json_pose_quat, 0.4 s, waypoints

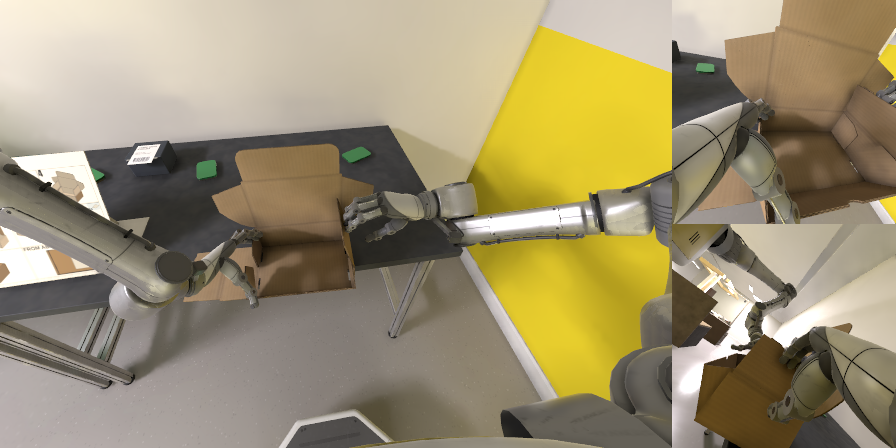R 515 -130 980, 1 74 -67, 0 67 74, 64, tips 12 10 134, 25 90 135, 6 91 135, -11 92 131. L 484 101 931, -1 -73 -68, -100 -3 5, 104, tips 6 39 115, 25 -142 112, 8 -143 112, -10 -144 107. Base. Camera 131 -13 1452, 66 -10 -74, -15 -99 0
{"right": {"position": [0.515, -0.130, 0.980], "rotation": [0.004, 0.004, 0.913, 0.407], "gripper": 0.064, "thumb": [0.012, 0.010, 0.134], "index": [0.025, 0.090, 0.135], "middle": [0.006, 0.091, 0.135], "ring": [-0.011, 0.092, 0.131]}, "left": {"position": [0.484, 0.101, 0.931], "rotation": [0.296, 0.665, -0.630, 0.270], "gripper": 0.104, "thumb": [0.006, 0.039, 0.115], "index": [0.025, -0.142, 0.112], "middle": [0.008, -0.143, 0.112], "ring": [-0.010, -0.144, 0.107]}, "base": [0.000, 0.000, 0.000]}

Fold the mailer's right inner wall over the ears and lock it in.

{"right": {"position": [0.516, -0.130, 0.980], "gripper": 0.066, "index": [0.025, 0.092, 0.135], "middle": [0.006, 0.092, 0.135]}, "left": {"position": [0.481, 0.100, 0.916], "rotation": [0.294, 0.656, -0.635, 0.282], "middle": [-0.004, -0.145, 0.110], "ring": [-0.007, -0.135, 0.114]}}
